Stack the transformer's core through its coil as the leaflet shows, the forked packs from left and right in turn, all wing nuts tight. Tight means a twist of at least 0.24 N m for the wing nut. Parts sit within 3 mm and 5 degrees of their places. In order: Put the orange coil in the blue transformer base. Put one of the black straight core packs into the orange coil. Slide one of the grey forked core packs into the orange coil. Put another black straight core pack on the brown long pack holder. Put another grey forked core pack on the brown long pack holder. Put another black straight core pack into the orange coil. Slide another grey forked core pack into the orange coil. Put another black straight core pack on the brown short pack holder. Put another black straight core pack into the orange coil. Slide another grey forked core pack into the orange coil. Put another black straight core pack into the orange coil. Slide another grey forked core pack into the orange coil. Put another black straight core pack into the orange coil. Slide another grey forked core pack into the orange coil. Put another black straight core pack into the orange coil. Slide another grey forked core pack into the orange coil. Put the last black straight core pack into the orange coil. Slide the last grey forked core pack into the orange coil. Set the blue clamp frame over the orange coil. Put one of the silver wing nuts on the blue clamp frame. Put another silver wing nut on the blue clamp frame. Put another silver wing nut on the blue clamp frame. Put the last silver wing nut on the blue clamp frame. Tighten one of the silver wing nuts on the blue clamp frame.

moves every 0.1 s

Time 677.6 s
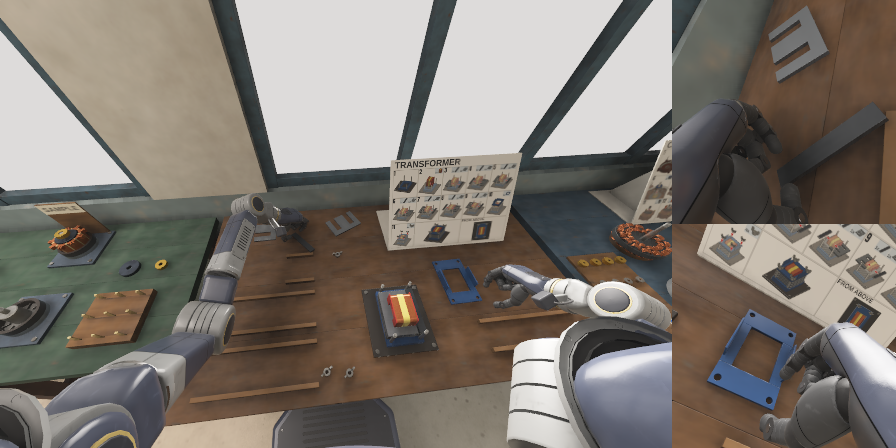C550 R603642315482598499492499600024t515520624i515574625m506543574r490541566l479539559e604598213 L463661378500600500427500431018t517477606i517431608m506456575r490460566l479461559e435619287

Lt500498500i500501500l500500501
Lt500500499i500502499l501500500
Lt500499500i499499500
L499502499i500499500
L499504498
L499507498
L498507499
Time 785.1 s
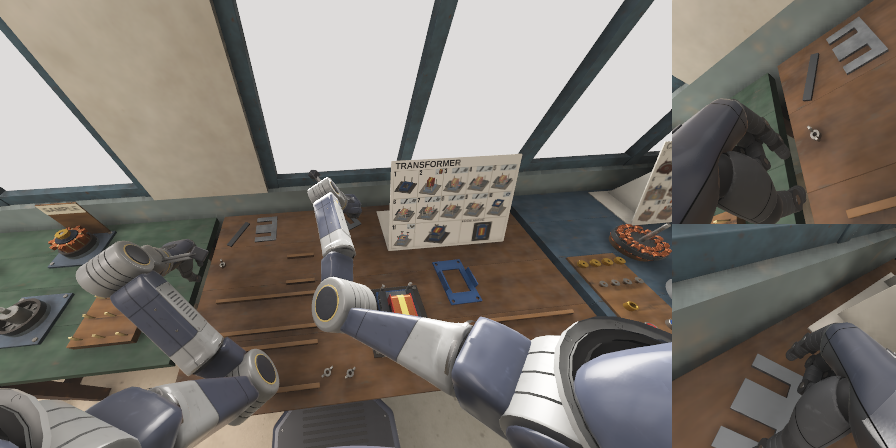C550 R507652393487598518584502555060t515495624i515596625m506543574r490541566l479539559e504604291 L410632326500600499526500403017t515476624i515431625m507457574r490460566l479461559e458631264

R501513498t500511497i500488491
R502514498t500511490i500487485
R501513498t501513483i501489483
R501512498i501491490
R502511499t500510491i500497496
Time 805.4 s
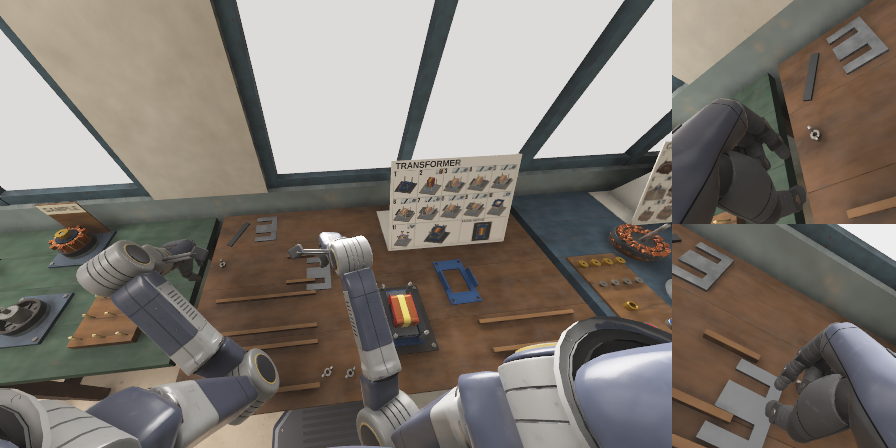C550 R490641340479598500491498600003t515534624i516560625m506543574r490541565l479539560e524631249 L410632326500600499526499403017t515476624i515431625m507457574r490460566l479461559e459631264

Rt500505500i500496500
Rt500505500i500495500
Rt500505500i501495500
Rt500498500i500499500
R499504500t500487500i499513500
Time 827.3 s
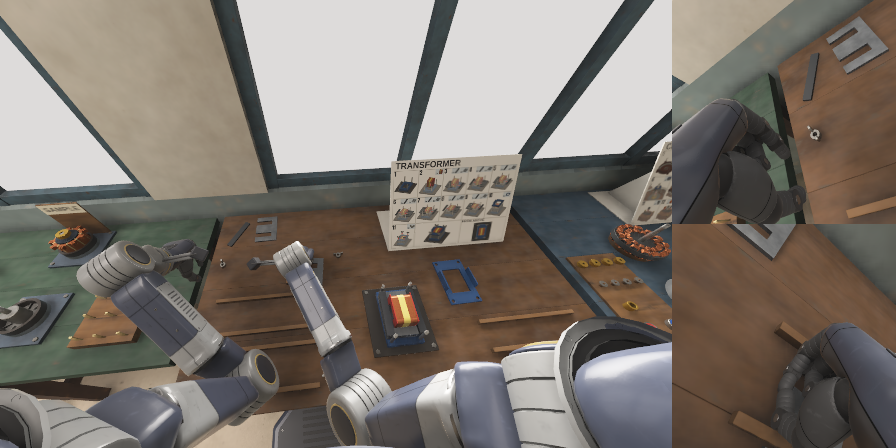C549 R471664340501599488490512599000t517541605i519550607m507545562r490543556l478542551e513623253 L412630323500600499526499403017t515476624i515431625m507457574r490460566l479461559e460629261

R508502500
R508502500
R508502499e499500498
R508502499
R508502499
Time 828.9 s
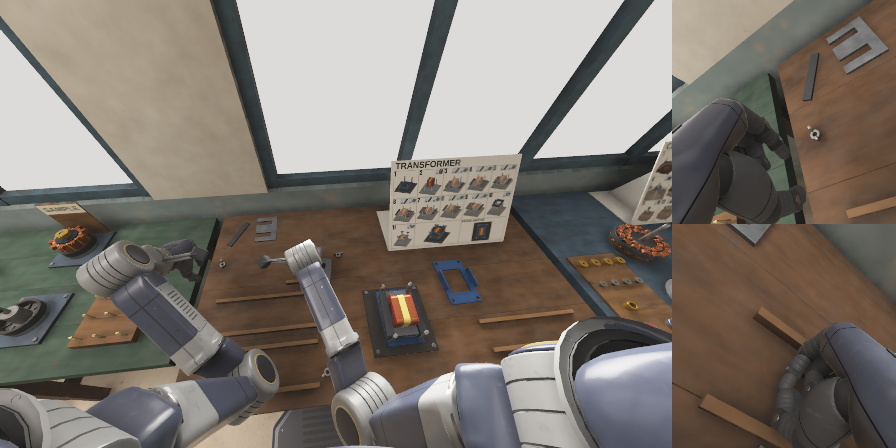C549 R478662340501599488491512599000t517541605i519550607m507545562r490543556l478542551e515624252 L412630323500600499526499403017t515476624i515431625m507457574r490460566l479461559e460629261

R502488499501501502500t500489501i498513500m500498506r500499504l501499503
R507491498502503505500t500482502i498517500m500499508r500497507l501497506
R513496497503504508500t500482502i498518501r500498508l501498507
R516497496503505509500i499512500m500500506
R517497496503505509500t500495499r500500502
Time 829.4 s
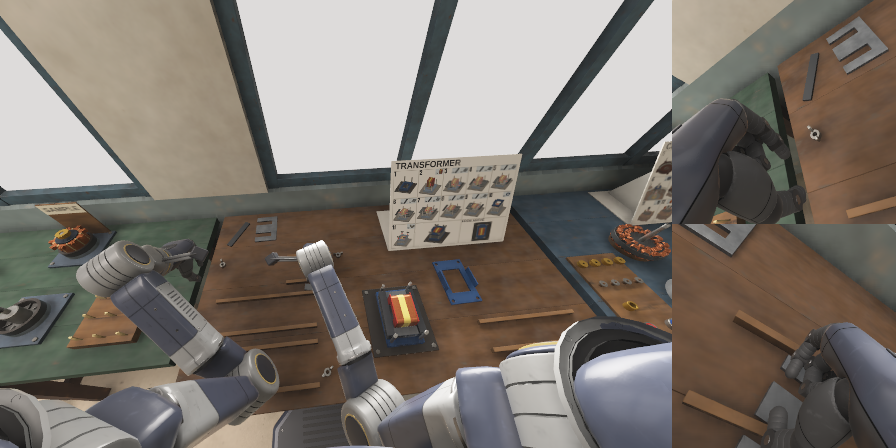C549 R482658339491599492495507600019t517523607i517570608m507544571r490540565l479539558e520627248 L412630323500600499526499403017t515476624i515431625m507457574r490460566l479461559e460629261

R516498496504505508500r500500501l500500501
R515498496503504507500
R511498497502503506500
R507498498502502504500
hold
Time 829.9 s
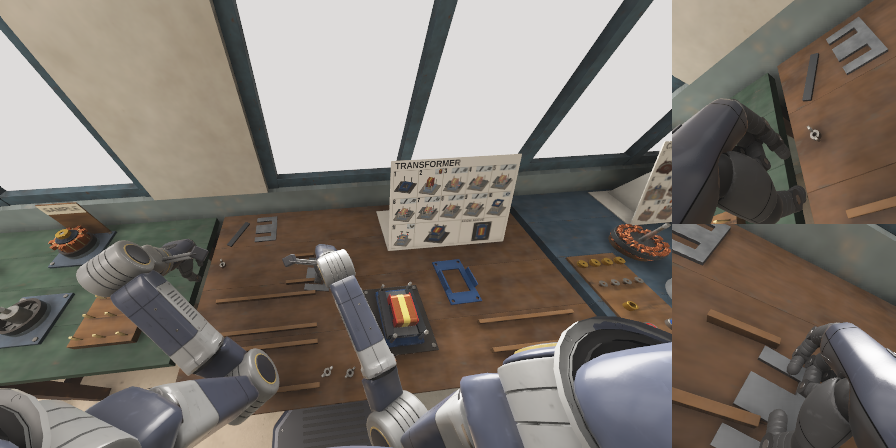C549 R487656338478598499502502600022t517521606i517573607m507543574r490540566l479539559e531631245 L412630323500600499526500403017t515476624i515431625m507457574r490460566l479461559e460629262

R502501499
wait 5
R500501499
hold
hold
R501501499
hold
R501502499
R500503498500501501500
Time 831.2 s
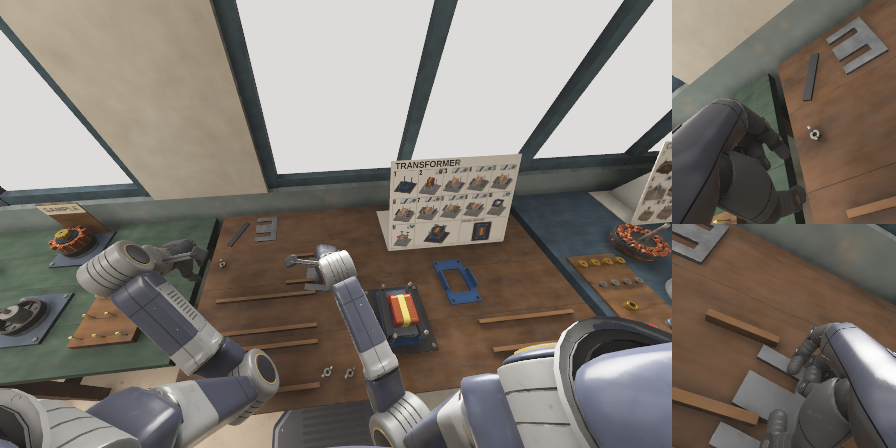C549 R488657338478598499502502600022t517521606i517573607m507543574r490540566l479539559e531631245 L412630323500600499526500403017t515476624i515431625m507457574r490460566l479461559e460629261

R500505497500502501500
R501507497500503500500
R501507498
R501505498500501500500
hold
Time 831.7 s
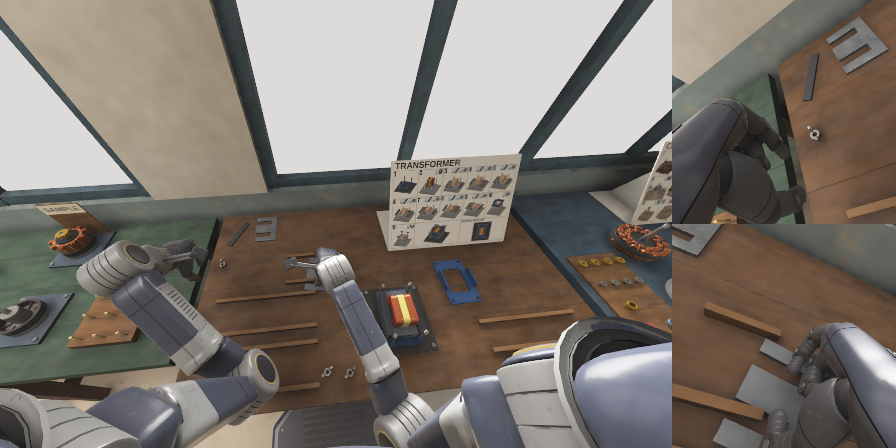C549 R488659338478597499505502600022t517521606i517573607m507543574r490540566l479539559e533632244 L412630323500600499526500403017t515476624i515431625m507457574r490460566l479461559e460629262

hold
R500501499
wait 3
R500502499
R500503500
R501505500
R501505500501501500500
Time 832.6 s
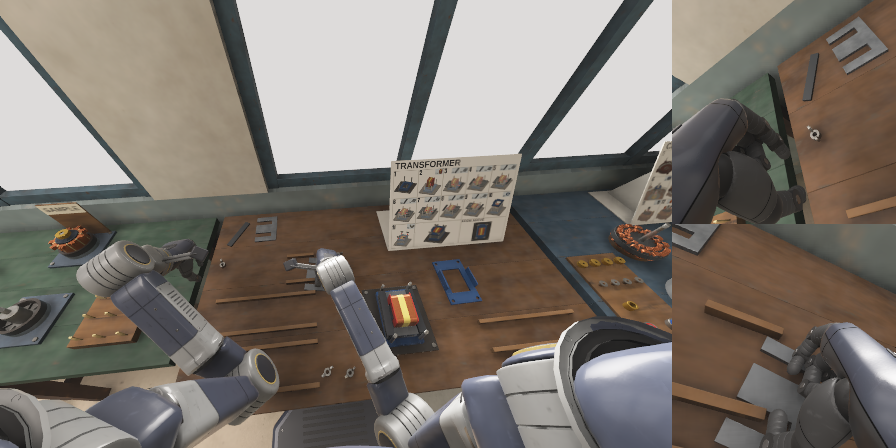C549 R488661338478597499505502600022t517521606i517573607m507543574r490540566l479539559e534632244 L412630323500600499526500403017t515476624i515431625m507457574r490460566l479461559e460629261

R501505500
R500504499
R501504499
R501504499
hold
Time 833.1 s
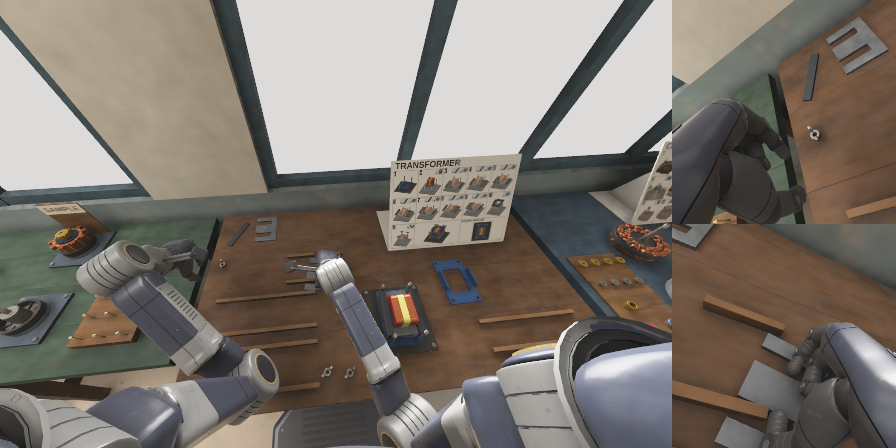C549 R488663338478597500506501600022t517521606i517573607m507543574r490540566l479539559e535632244 L412630323500600499526500403017t515476624i515431625m507457574r490460566l479461559e460629261

R500502499
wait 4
R500502499
hold
R500503499
Rt500500501
hold
Ri499500501
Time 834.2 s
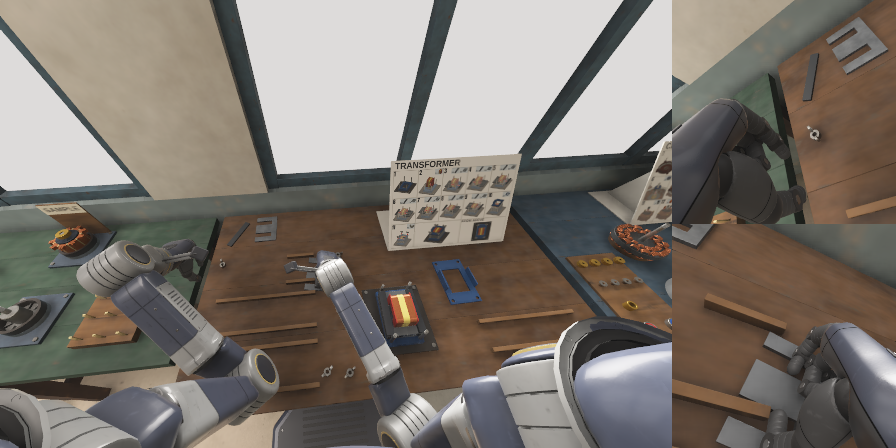C549 R487663338477597500506502600022t517521606i517573608m507543574r490540566l479539559e535632244 L412630323500600499526500403017t515476624i515431625m507457574r490460566l479461559e460629262

hold
R501503499500500500500
R501503499
hold
R501501499i500501500
hold
R501502499
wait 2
Rt499499500
hold
R501502499
hold
Rt500505500i500495500
hold
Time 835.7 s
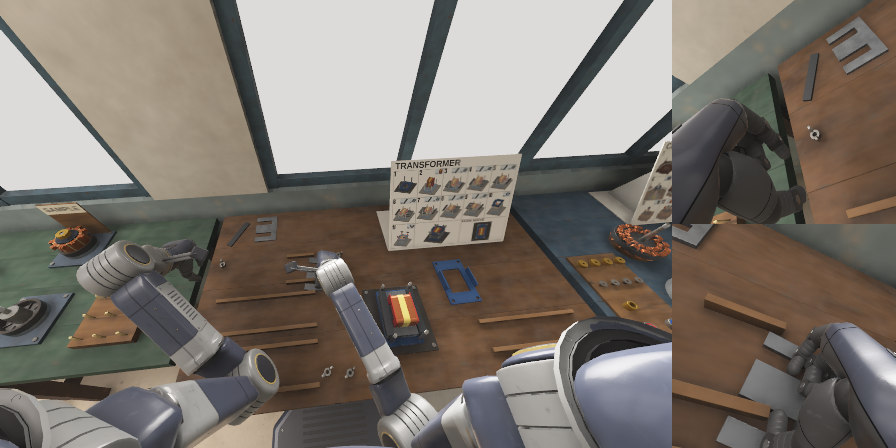C549 R488663338477597500506502600021t517521606i517572608m507543574r490540566l479539559e535632244 L412630323500600499526500403017t515476624i515431625m507457574r490460566l479461559e460629262

Ri501495500
R501503500t500501499i500498499
Rt500504499i501495498m500500498r500501498l500500499
R501502499t500508498i501492497m500500497r500500497l500500497
Rt500509498m500500497l501500497
Rt500510497i501491497m500500497r500500497
Rm500500497r500500497l501501498
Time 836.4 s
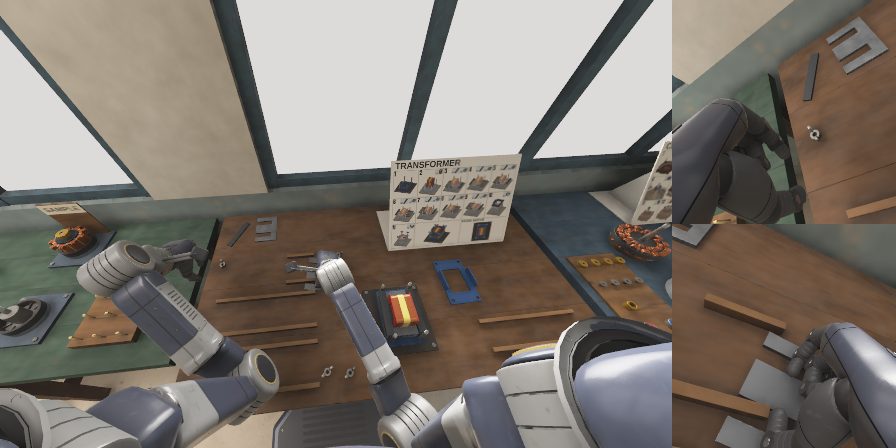C549 R488663338477597500506502600020t517522607i517570608m507544570r490540563l479539556e535632244 L412630323500600499526499403017t515476624i515431625m507457574r490460566l479461559e460629262

Rm500500497l500500498
Rm500500497r500500497l500500498
R501500499m500500497l500500498
hold
R501497499m500500497r500501498l500501498
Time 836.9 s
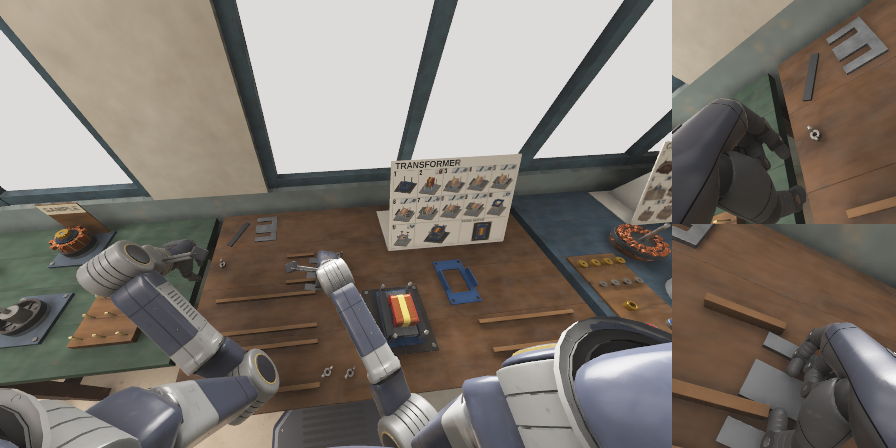C549 R488663338478597500506502600020t517522607i517570608m507544566r490540559l479540553e535632244 L412630323500600499526500403017t515476624i515431625m507457574r490460566l479461559e460629261

R501494499
R501492499
R500492500m500501499r500501499l500501499
R500492500
R501492499
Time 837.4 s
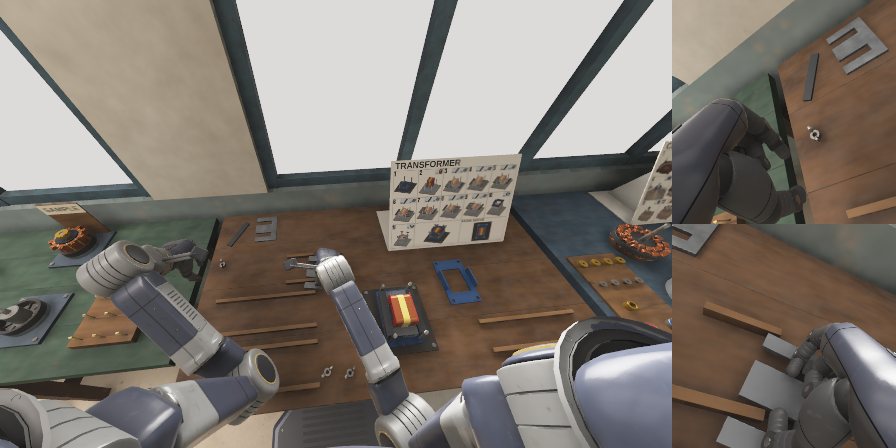C549 R488659338478597500506502600020t516523607i517571608m507544563r490541557l479541551e534632244 L412630323500600499526500403017t515476624i515431625m507457574r490460566l479461559e460629261

R499492499t501509497r499501499l500501499
R496493501500498500500
R491496502500497500500
R487499503500496500500
R484500505500495500500
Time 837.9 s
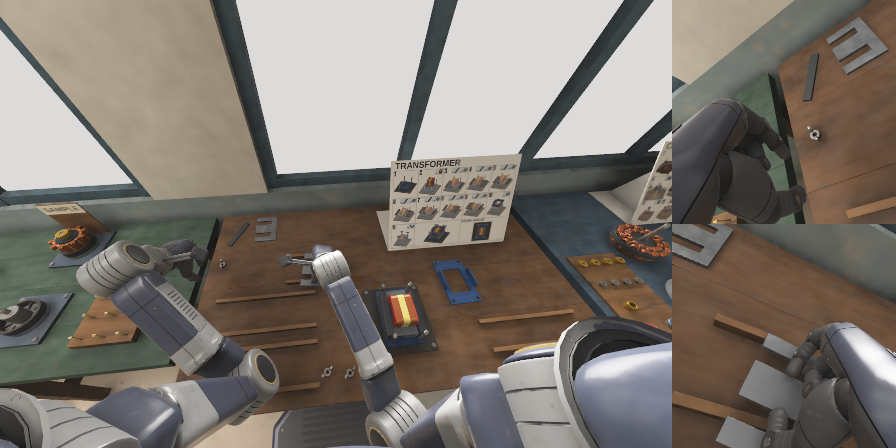C549 R484657339478597499502502600020t517522607i517570608m507545563r490542556l478542551e529630245 L412630323500600499526500403017t515476624i515431625m507457574r490460566l479461559e460629261

R482500506501494500500
R482500505501494500500
R484501504500495500500
R488503504500496500500
R492504503500497500500
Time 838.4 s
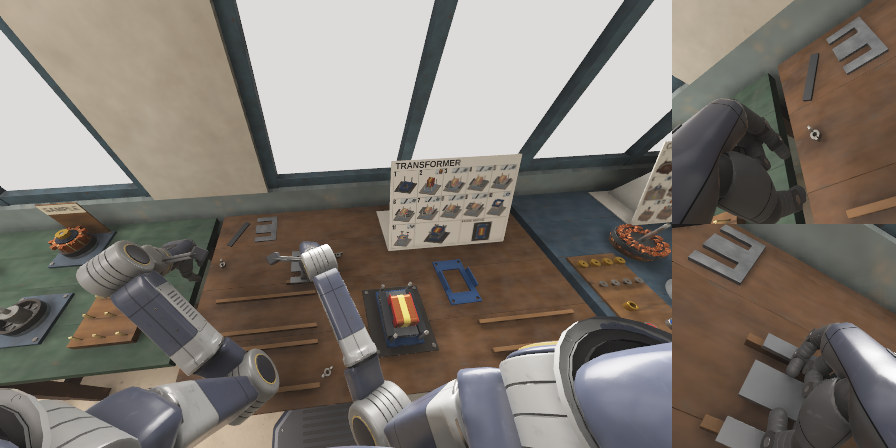C549 R475658342479598496492502600020t517522607i517570608m507545563r490542556l478542551e522628249 L412630323500600499526500403017t515476624i515431625m507457574r490460566l479461559e460629261

R496504501
R500504500
R502503499
R502502499
hold
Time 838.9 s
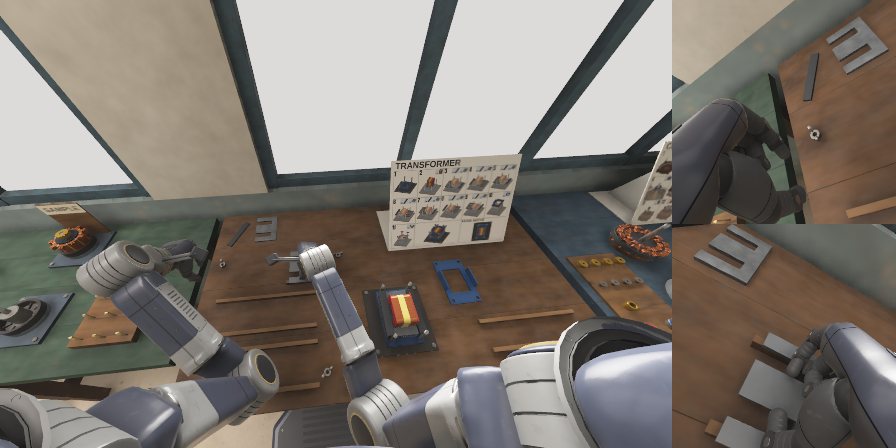C549 R474659343478598496491502600020t517522607i517570608m507545563r490542556l478542551e522627249 L412630323500600499526500403017t515476624i515431625m507457574r490460566l479461559e460629261

hold
R501502499t501505498i501495498
Rt499500500i500499500
Rt500498500i500502500
Rt500497500i500503500
hold
Rt500499500
hold
Ri499500500
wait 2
R500495499t499500501
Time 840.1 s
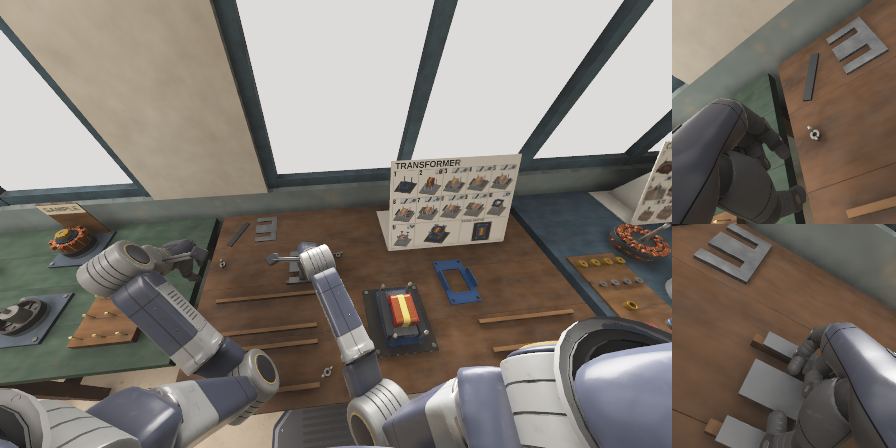C549 R474660343478598496491502600023t517520607i516573608m507545563r490542556l478542551e521627249 L412630323500600499526500403017t515476624i515431625m507457574r490460566l479461559e460629261

R501489499
R502482500501499500500m500499504r500499502l500499501
R503479500502499499500t500500499m500499507r500498506l501498505e491495501
R503483499502500498500m500498507l500498504
R502491499m500500506l501498504
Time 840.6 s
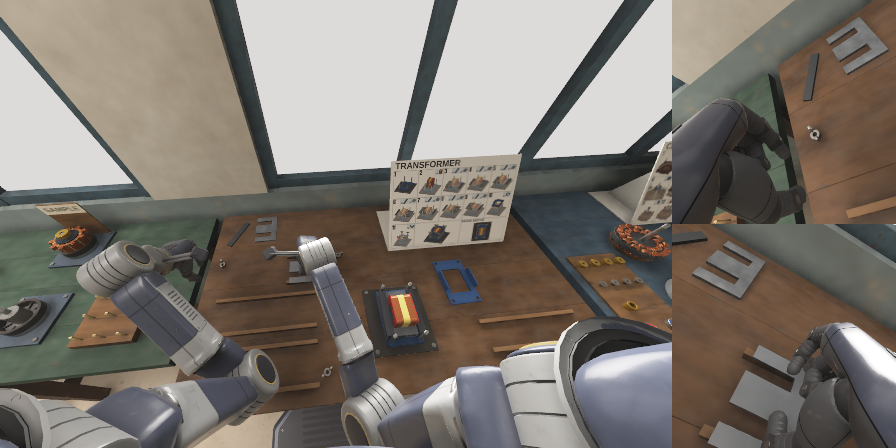C549 R475651343480598498490500600023t516520607i516573608m507543569r490540561l478540554e519626249 L412630323500600499526500403017t515476624i515431625m507457574r490460566l479461559e460629261

R501496499m500500504r500500502l500499504
Rt501501500m500501503r500500502
hold
Rr500500502l501500502
hold
Rt500498504i499503506
Rt501490513i498513514r500500501
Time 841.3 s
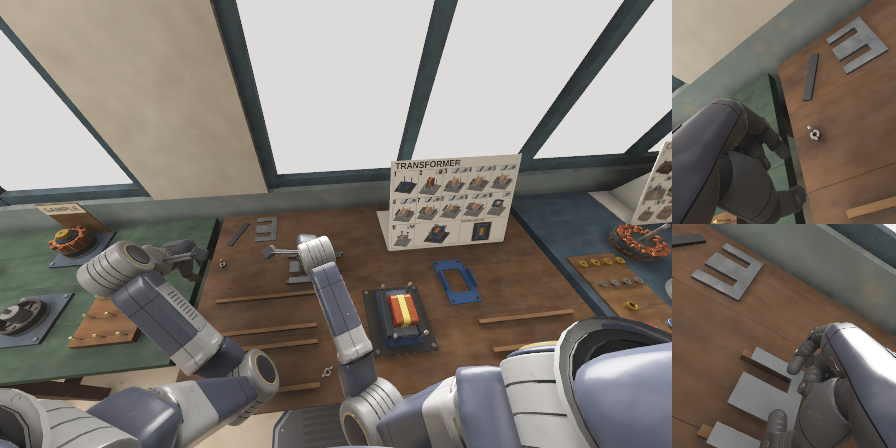C549 R475650343480598498490500600023t517521607i516574609m507544574r490540565l479539560e518626250 L412630323500600499526500403017t515476624i515431625m507457574r490460566l479461559e460629261

Rt501478517i498525516
Rt500472512i500527509
Rt500477504
Rt498489499i501507499
Rt498496499
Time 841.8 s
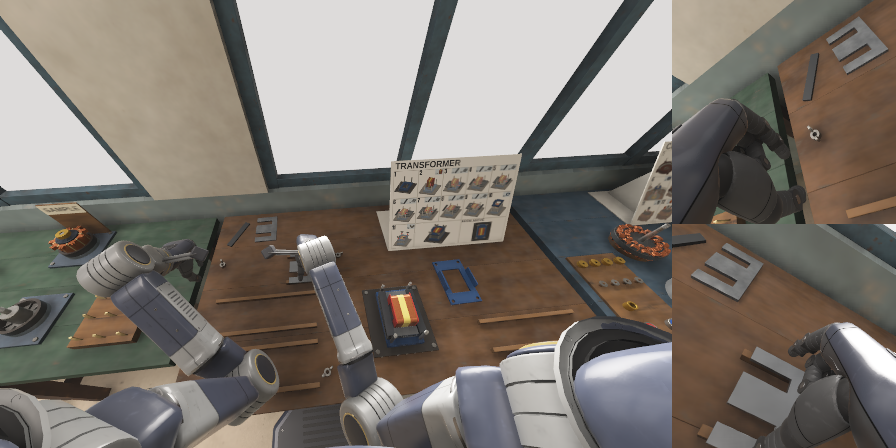C549 R475650343480598498490500600070t517489624i515605624m507544574r490540566l479539560e518626250 L412630323500600499526500403017t515476624i515431625m507457574r490460566l479461559e460629261

hold
Rt499503501i500496501
R501502499t499511501i500489501
R501503499501500500500i500488501
R502505499t500512500i500490500
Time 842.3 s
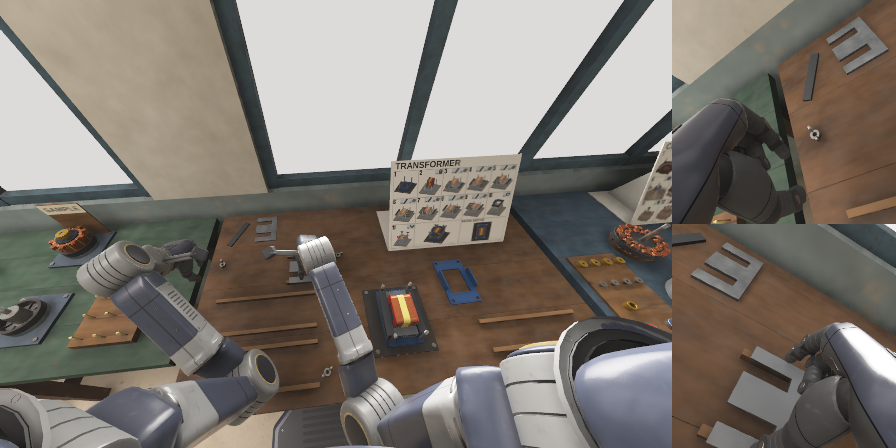C549 R475650343480598499490500600056t515498625i515594626m507544574r490540566l479539560e519626249 L412630323500600499526500403017t515476624i515431625m507457574r490460566l479461559e460629261

R502505499501501500500t500510500i500490500
R502505499501501500500t500512500i500489500
R501505498t500512500i500490500
R501504499501500500500t500511500i500490500
R501503499t500508500i500495500
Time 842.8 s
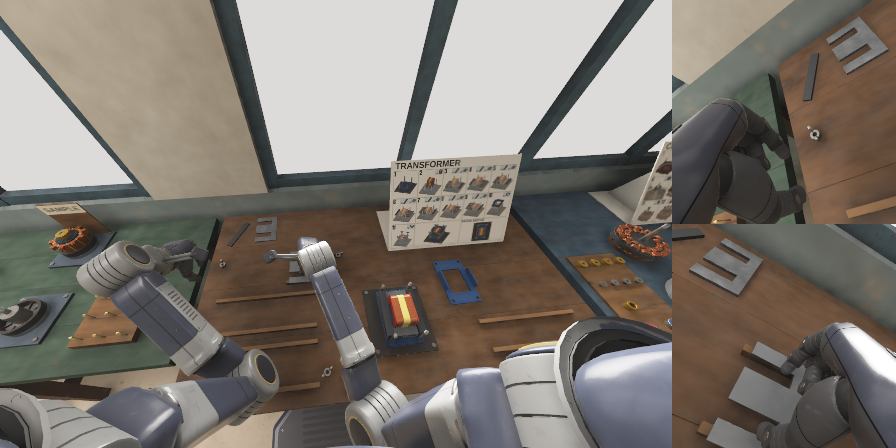C549 R475653342481598500491498600032t515514625i515579626m507544574r490540566l479539560e521627249 L412630323500600499526500403017t515476624i515431625m507457574r490460566l479461559e460629261

Rt500502500i500495500
Rt500502500
Ri500495499
Rt501507499i501492499m500500499r500500499l500500498
R501501500t500501500i500501500m500500501r500500501l500501500
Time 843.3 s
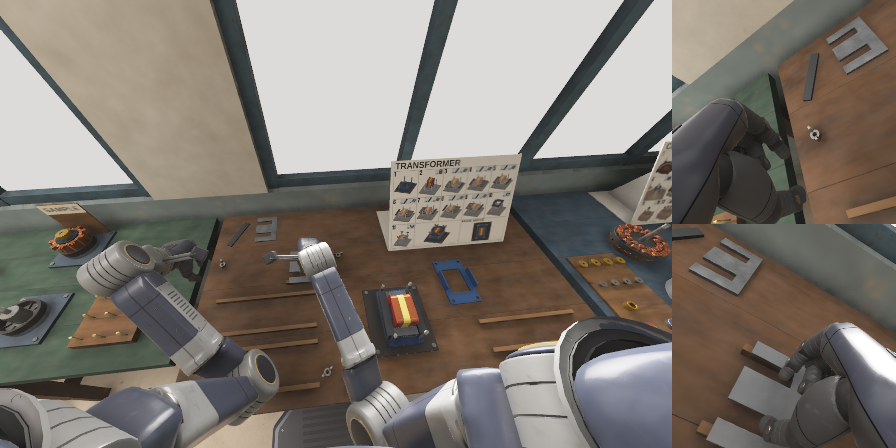C549 R475653342481598500491498600023t515520624i515571625m507544573r490540565l479539559e521627248 L412630323500600499526500403017t515476624i515431625m507457574r490460566l479461559e460629261

R501502500l500500501
Rr500500501l500500501
R500504499t500499500
R500505499
R500505499
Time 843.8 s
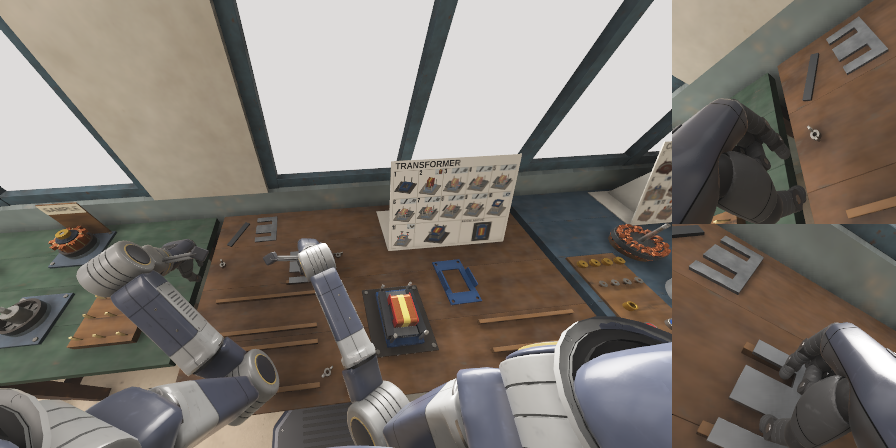C549 R475654343481598500491498600024t515519625i515574626m507544575r490540566l479539560e522627248 L412630323500600499526500403017t515476624i515431625m507457574r490460566l479461559e460629261

R501505499501501499500
R501505499
R501504500500500500500
R500504500
R501504500
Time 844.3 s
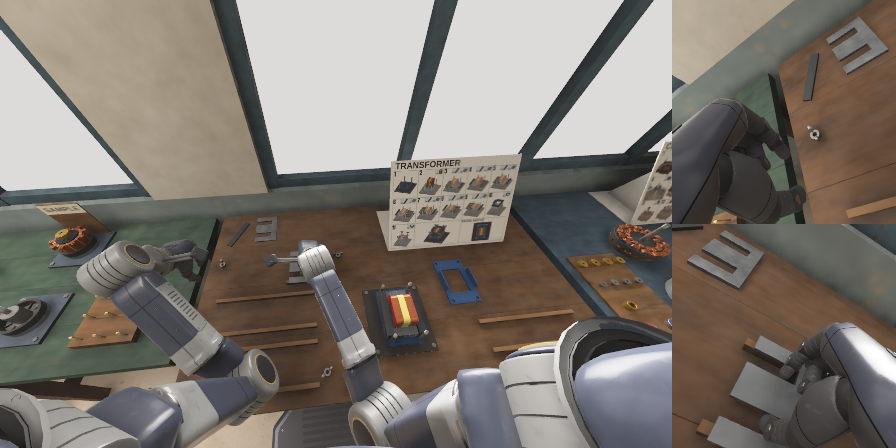C549 R475657343481598501492498600024t515519624i515574626m507544575r490540566l479539560e522628248 L412630323500600499526500403017t515476624i515431625m507457574r490460566l479461559e460629261

R501503499
R501502499
hold
hold
Rt500505500i500495500
Rt500506500
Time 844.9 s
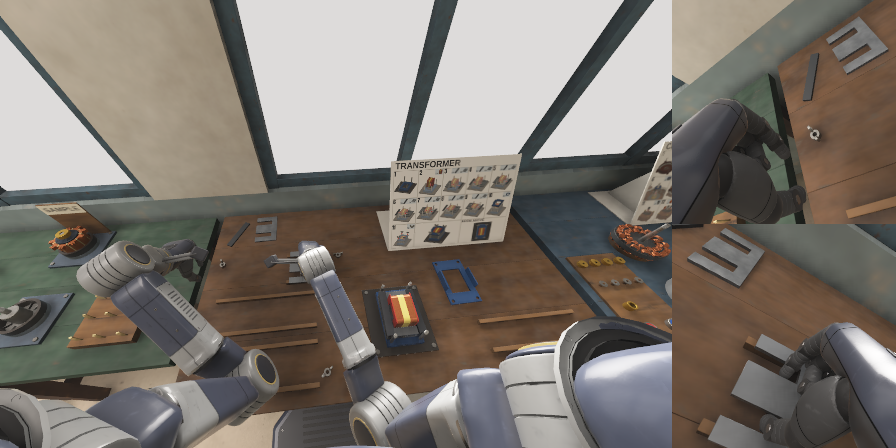C549 R475657343481598501492498600023t515520625i515573626m507544575r490540566l479539560e523628248 L412630323500600499526500403017t515476624i515431625m507457574r490460566l479461559e460629261

Ri500494500
Rt500503499i500497499
Rt501510498i501490498m500500498r500500498l500500498
Rt501516496i502485496m500500497r500500497
Rt501518496i502483496m500500497l501500497
Rm500500497r500500497
Rm500500497r500500497l501501497
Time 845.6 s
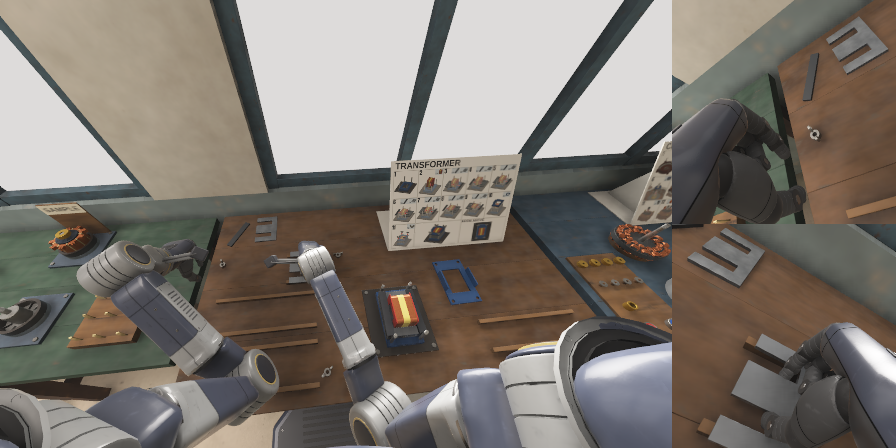C549 R475658343481598501492498600019t515522624i515570625m507544571r490540563l479539557e523628248 L412630323500600499526500403017t515476624i515431625m507457574r490460566l479461559e460629261

Rm500500497
Rm500500497r500500497l500500498
Rm500500497l500500498
Rm500500497r500501497l500500498
hold
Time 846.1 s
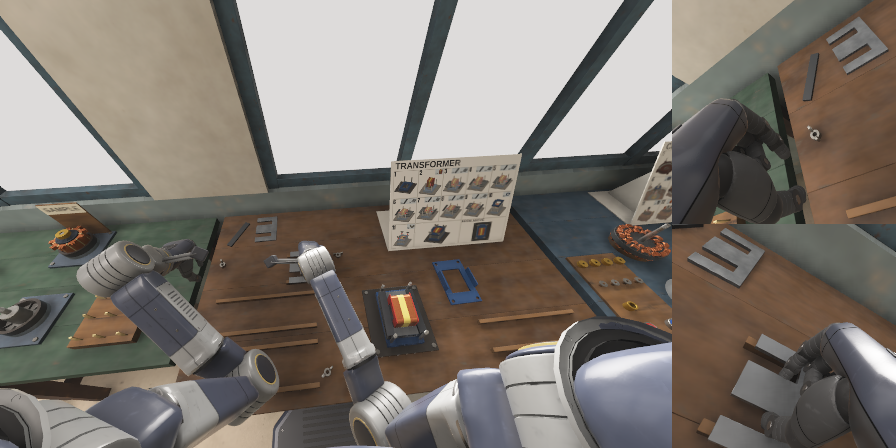C549 R475657343481598501492498600019t515522624i515570625m507544566r490541559l479540553e523628248 L412630323500600499526500403017t515476624i515431625m507457574r490460566l479461559e460629261

Rm500500497r500501498l500501498
hold
hold
R501499500m500501499r500501499l500501499
R500497500
R500494500
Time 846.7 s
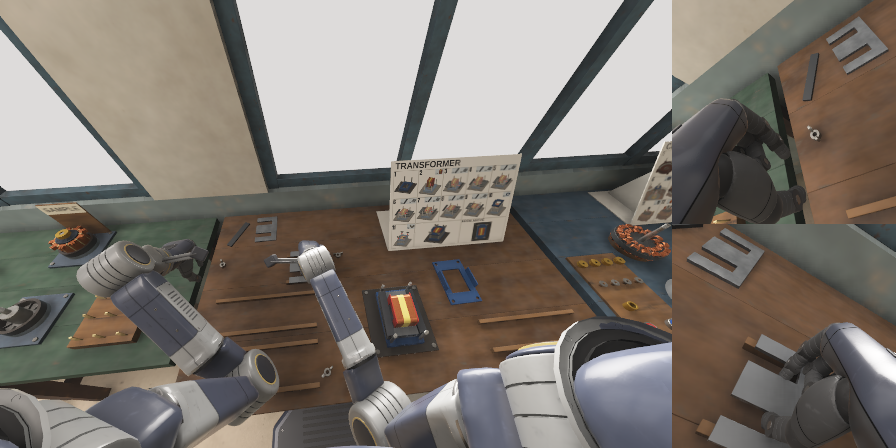C549 R475657343482598501492498600020t515522624i515570625m507545563r490542557l478541551e522628248 L412630323500600499526499403017t515476624i515431625m507457574r490460566l479461559e460629261

R501493499r500501499
R501495499
R500497499
hold
hold
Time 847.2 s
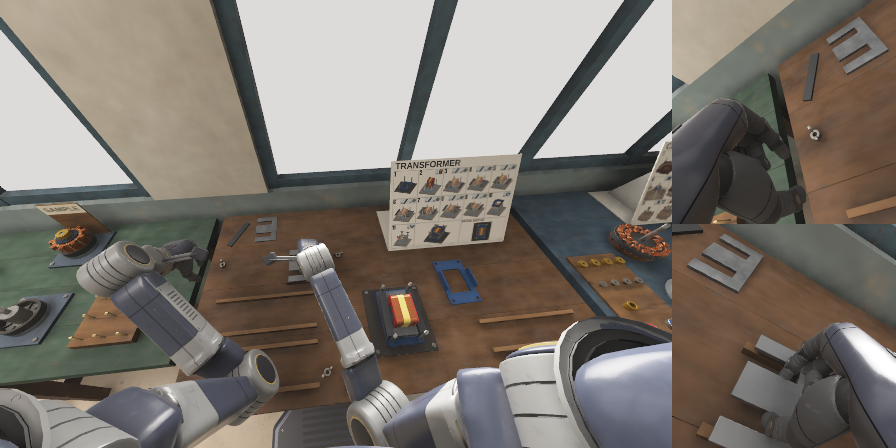C549 R475655343481598501492498600020t515522624i515570625m507545563r490543556l478542551e521627249 L412630323500600499526500403017t515476624i515431625m507457574r490460566l479461559e460629261

R501499499
hold
R501498498
R502497498
R503497498
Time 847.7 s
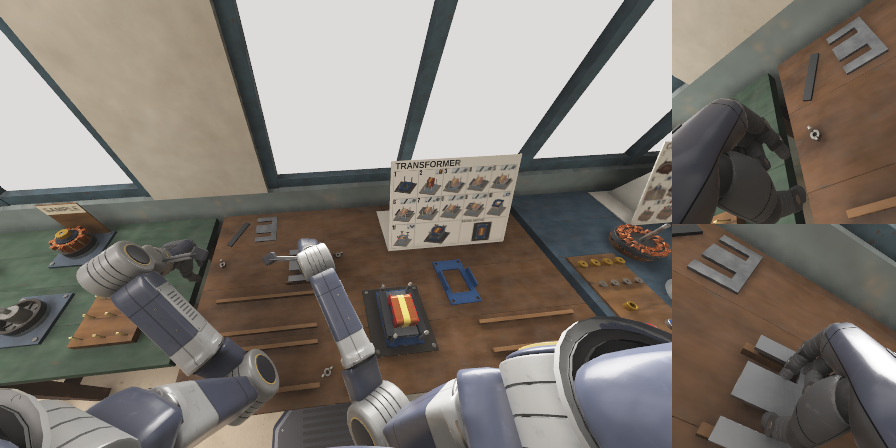C549 R475654343481598501492497600020t515522624i515570625m507545563r490543556l478542551e522627248 L412630323500600499526500403017t515476624i515431625m507457574r490460566l479461559e460629261

R504496498
R505495498
R506495498
R507495498500500501500
R508493497
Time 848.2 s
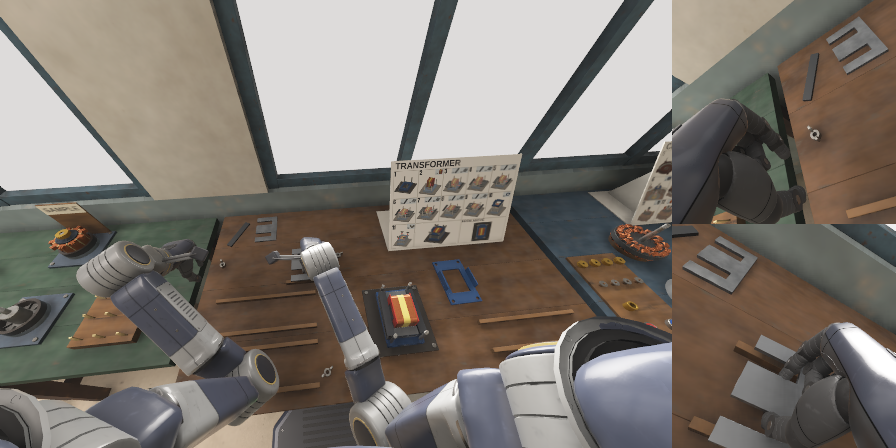C549 R478652342481598501492497600020t515522624i515570625m507545563r490543556l478542551e523628248 L412630323500600499526499403017t515476624i515431625m507457574r490460566l479461559e460629261

R510493497
R512493496
R513493496
R513493496500500501500
R514494496
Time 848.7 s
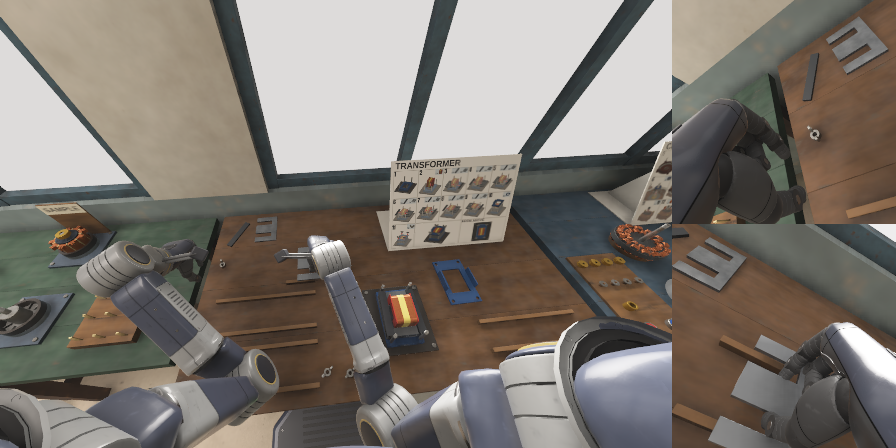C549 R484648341480598501492497600020t515523624i515570625m507545563r490543556l478542551e526629247 L412630323500600499526499403017t515476624i515431625m507457574r490460566l479461559e460629261

R514495495
R513494495e503501498
R513494495500499501500e502501498
R514493496
R514493496
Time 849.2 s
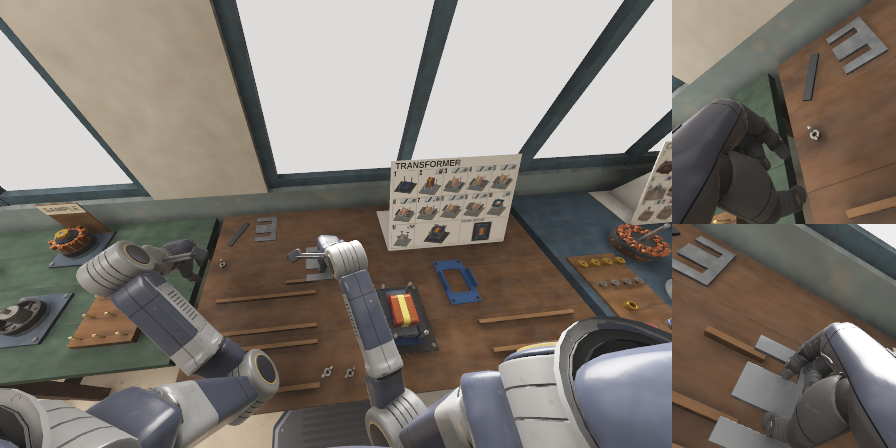C549 R491645339479598501491497600020t515523624i515570625m507545563r490543556l478542551e530631246 L412630323500600499526499403017t515476624i515431625m507457574r490460566l479461559e460629261

R513494496
R511495496500500501500
R510496496
R509496496
R507497497
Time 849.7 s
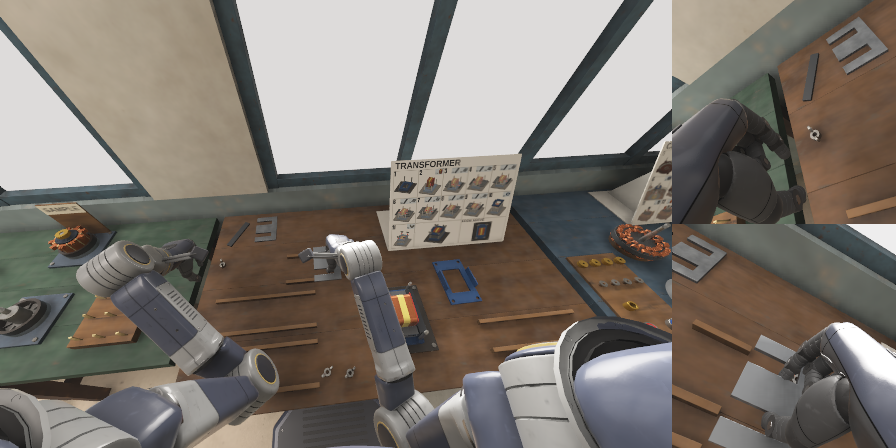C549 R496642337478598501491497600020t515523624i515570625m507545563r490543556l478542551e533632246 L412630323500600499526500403017t515476624i515431625m507457574r490460566l479461559e460629261

R506498498
R505498498
R504498498
Rt503518496
hold
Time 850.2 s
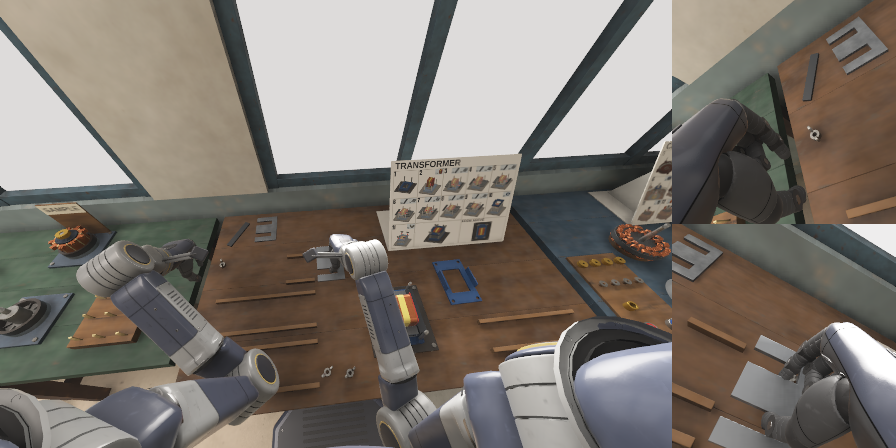C549 R499641336478598501491497600020t515523624i515570625m507545563r490543556l478542551e534632246 L412630323500600499526500403017t515476624i515431625m507457574r490460566l479461559e460629261

hold
R502499499
R504499498
R508498496
R510498494
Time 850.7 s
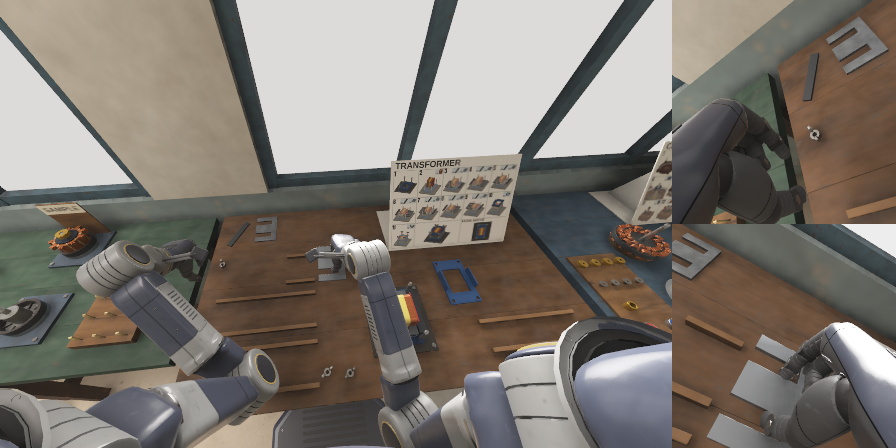C549 R500641336478598501491497600020t516523625i515570625m507545563r490543556l478542551e536632246 L412630323500600499526499403017t515476624i515431625m507457574r490460566l479461559e460629261

R513497492499500501500
R515497492
R517496491
R519495490
R522495489500501500500t500517496
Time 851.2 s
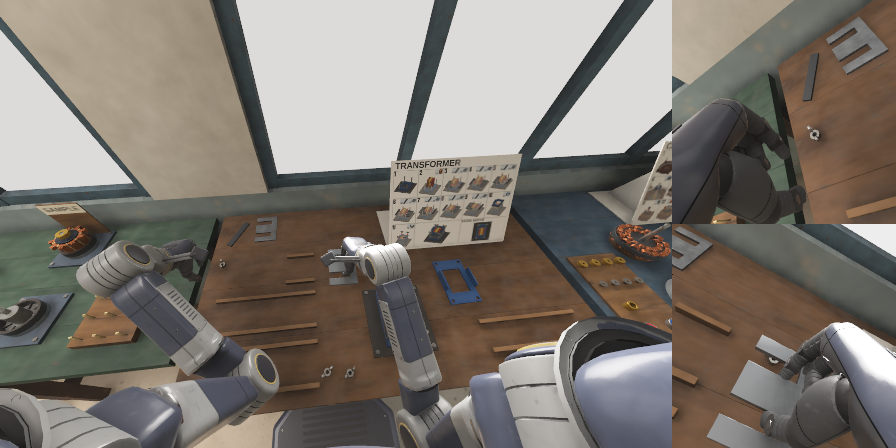C549 R508639332477597500491498600020t516523625i515570625m507545563r490543556l478542551e545634245 L412630323500600499526499403017t515476624i515431625m507457574r490460566l479461559e460629261

R525495488
R526495487
R526495488
R525495488
R525496488e534495495
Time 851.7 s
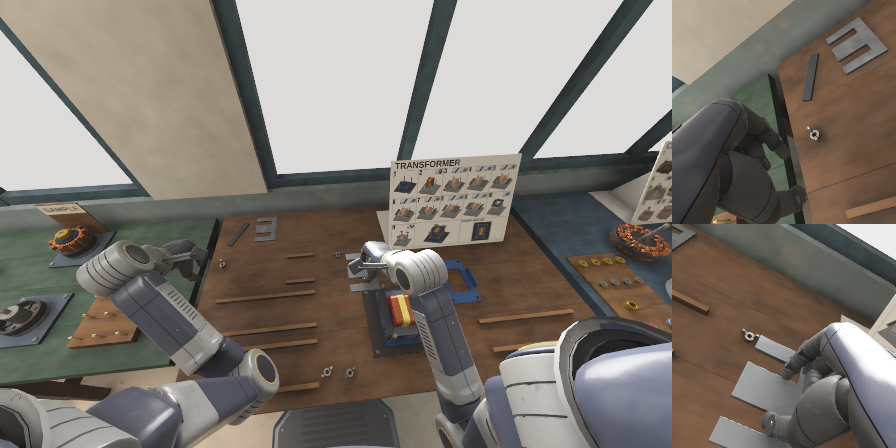C549 R522635326477597500492498600020t514523624i515570625m507545563r490543556l478542551e563633243 L411630323500600499526499403017t515476624i515431625m507457574r490460566l479461559e460629261

R524496488
R524496489
R525498489
R525499489
R525498489
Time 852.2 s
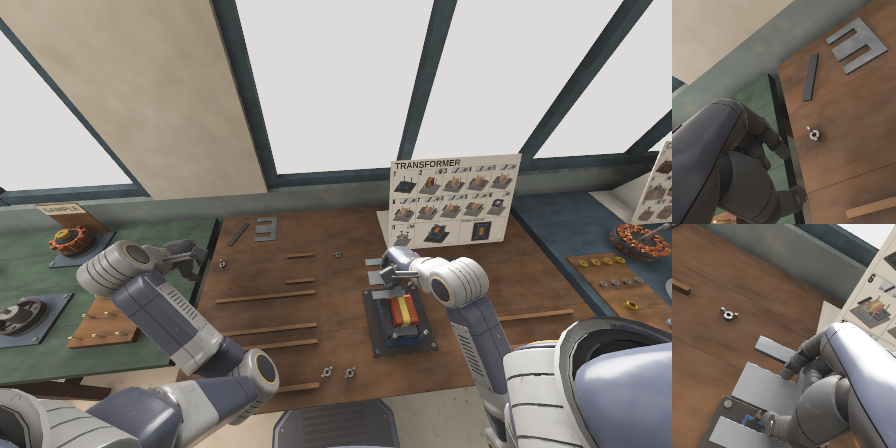C549 R536634320477597500492498600020t514523624i515570625m507545563r490543556l478542551e580628236 L411630323500600499526500403017t515476624i515431625m507457574r490460566l479461559e460629261

R526498490500500499500e518489484
R526500491e516488483
R527501492e513488482
R527501492500500499500
R527501492
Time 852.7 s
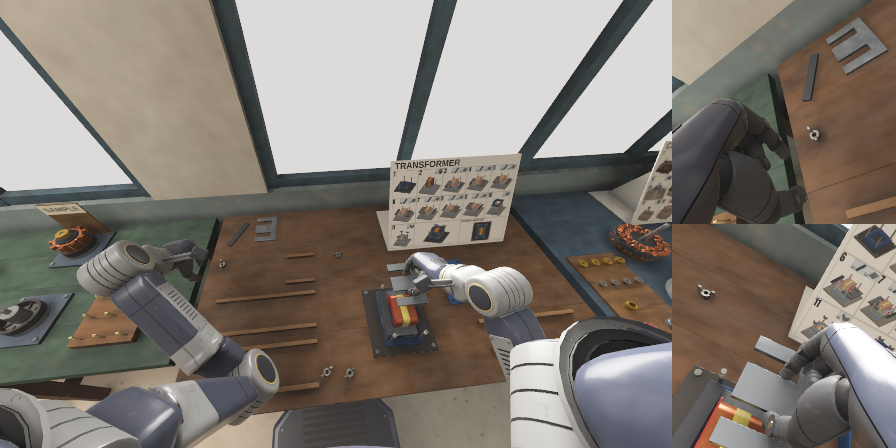C549 R550633316479598500492498600020t514523624i515570625m507545563r490543556l478542551e588621225 L411630323500600499526499403017t515476624i515431625m507457574r490460566l479461559e460629261

R526501492500500499500t503517496
R525500492
R524500492500500499500
R523501493500500498500e505489486
R520503493e504490487
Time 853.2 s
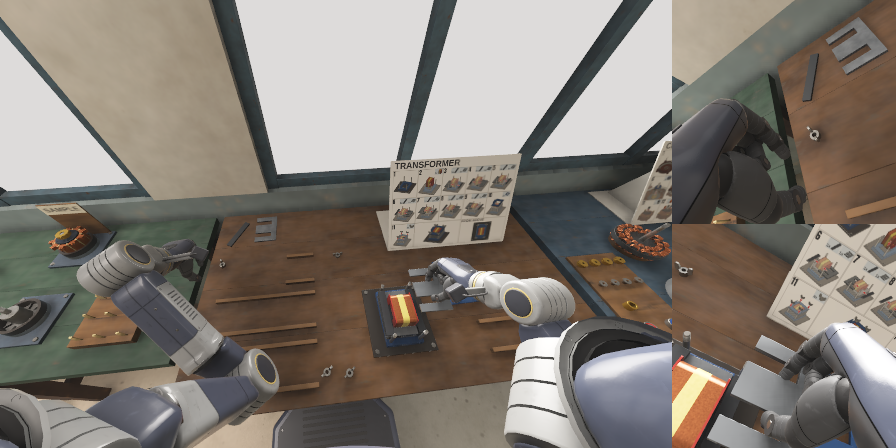C549 R564634313481598500492498600020t515523625i515570625m507545563r490543556l478542551e590615216 L411630323500600499526500403017t515476624i515431625m507457574r490460566l479461559e460629261

R518504493500500499500e502492488
R515505493500500499500e500494489
R513505493500500499500e499495490
R510506494501500498500e498496491
R508507495
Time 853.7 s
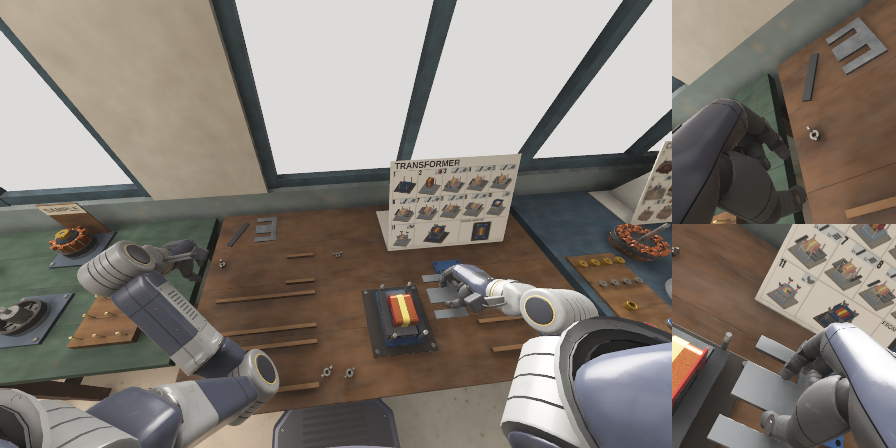C549 R572637310483599501492498600020t515523625i515570625m507545563r490543556l478542551e589612210 L411630323500600499526499403017t515476624i515431625m507457574r490460566l479461559e460629262

R506508496500500499500
R503508495500500499500
R499507495500500498500
R497507496
R495507496501500499500
